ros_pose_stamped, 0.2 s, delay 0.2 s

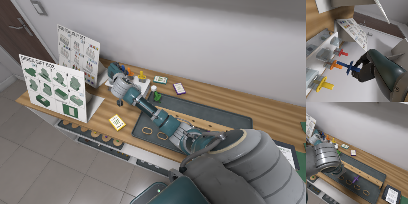R 676 -229 1089, 54 -74 -39, 82 57 6, 5, tips 17 31 124, 16 58 125, 7 45 62, -10 43 56, -22 42 51. Base. Head -34 54. Camera 113 -45 1589, 48 -33 -82, -57 -82 0
pose: {position: {x: 0.6755, y: -0.2288, z: 1.0886}, orientation: {x: 0.402, y: 0.731, z: -0.234, w: 0.499}}
gripper: {position: 0.0054}
thumb: {thumb_x: 0.0166, thumb_y: 0.0312, thumb_z: 0.1240}
index: {index_x: 0.0165, index_y: 0.0582, index_z: 0.1253}
middle: {middle_x: 0.0068, middle_y: 0.0451, middle_z: 0.0624}
ring: {ring_x: -0.0102, ring_y: 0.0435, ring_z: 0.0557}
little: {little_x: -0.0220, little_y: 0.0421, little_z: 0.0508}
base: {forward: 0.0000, left: 0.0000, turn_left: 0.000}
head: {pan: -0.601, tilt: 0.950}

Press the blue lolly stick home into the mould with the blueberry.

pose: {position: {x: 0.6916, y: -0.2175, z: 1.0613}, orientation: {x: 0.398, y: 0.732, z: -0.232, w: 0.503}}
gripper: {position: 0.0000}
thumb: {thumb_x: 0.0178, thumb_y: 0.0471, thumb_z: 0.1189}
index: {index_x: 0.0188, index_y: 0.0424, index_z: 0.1192}
middle: {middle_x: 0.0068, middle_y: 0.0452, middle_z: 0.0623}
ring: {ring_x: -0.0103, ring_y: 0.0437, ring_z: 0.0556}
little: {little_x: -0.0212, little_y: 0.0412, little_z: 0.0515}
